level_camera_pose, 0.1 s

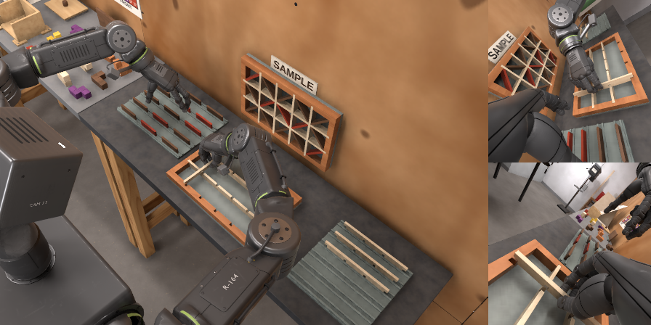R -82 955 777, -13 99 7, -73 -15 66, 1, tips 13 33 104, 19 48 104, 3 47 102, -9 33 55, -17 33 50. L -192 852 886, 0 100 0, -97 0 26, 81, tips 13 11 103, 20 -89 104, 6 -90 105, -8 -33 56, -18 -33 50. Base. Camera 995, 0 78 63, 100 0 0
R479739444487599507427485566001t500500500i500500500m500500500r500500500l500500500 L452713472500600500403500526081t500500500i500500500m500500500r500500500l500500500 B500500500

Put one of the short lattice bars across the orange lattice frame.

R480740444487599507427485567000t501511496i499494498m500496498
